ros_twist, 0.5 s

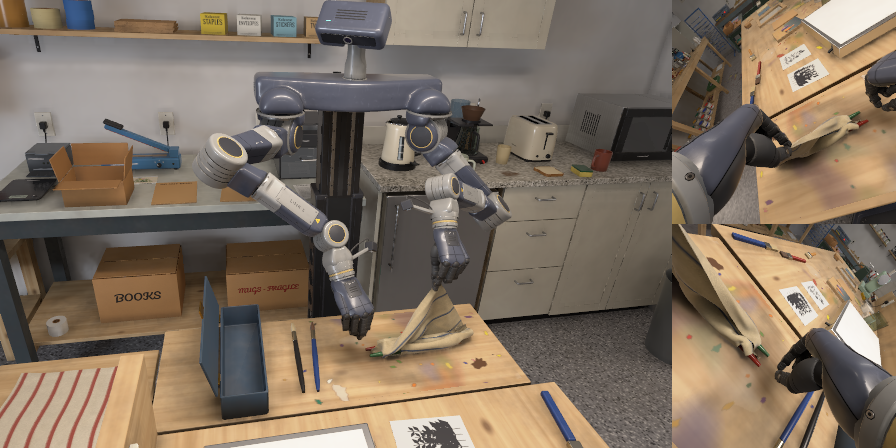R 485 -74 62, 0 0 -100, 94 34 0, 0, tips 15 40 124, 16 54 125, 7 44 73, -10 41 64, -22 40 57. L 449 126 155, 0 -14 -99, -100 -7 1, 0, tips 12 -41 124, 17 -51 126, 6 -45 63, -10 -43 56, -22 -42 51. Base. Camera 1336 -342 777, -87 21 -44, 21 98 5

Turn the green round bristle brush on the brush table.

right_twist: {linear: {x: -0.065, y: -0.074, z: 0.028}, angular: {x: 0.00, y: 0.00, z: 0.71}}
right_gripper: {position: 0.003}
right_thumb: {thumb_x: 0.000, thumb_y: -0.009, thumb_z: 0.000}
right_index: {index_x: -0.002, index_y: 0.010, index_z: 0.000}
right_middle: {middle_x: 0.000, middle_y: 0.000, middle_z: 0.000}
right_ring: {ring_x: 0.000, ring_y: -0.002, ring_z: 0.004}
right_little: {little_x: 0.000, little_y: 0.000, little_z: 0.005}
left_twist: {linear: {x: 0.003, y: -0.034, z: 0.033}, angular: {x: 0.00, y: 0.00, z: 0.00}}
left_gripper: {position: 0.000}
left_thumb: {thumb_x: 0.000, thumb_y: 0.000, thumb_z: 0.000}
left_index: {index_x: 0.000, index_y: 0.000, index_z: 0.000}
left_middle: {middle_x: 0.000, middle_y: 0.000, middle_z: 0.000}
left_ring: {ring_x: 0.000, ring_y: 0.000, ring_z: 0.000}
left_little: {little_x: 0.000, little_y: 0.000, little_z: 0.000}
cmd_vel: {linear: {x: 0.000, y: 0.000}, angular: {z: 0.000}}
